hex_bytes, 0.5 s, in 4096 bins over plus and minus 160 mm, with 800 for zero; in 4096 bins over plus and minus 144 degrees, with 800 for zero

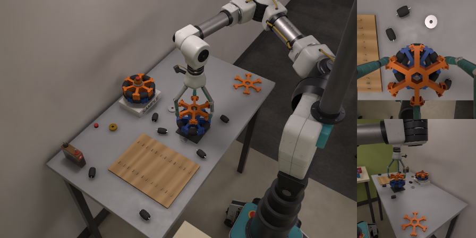R 58 996 911, 0 100 1, 90 0 43, 131, tips 0 -70 200, 62 36 200, -64 37 200. Base. Camera 1931, 0 76 65, 100 0 0

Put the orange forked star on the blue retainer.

8027FF8117FD7FF80055F800800800800800800800800800800800800
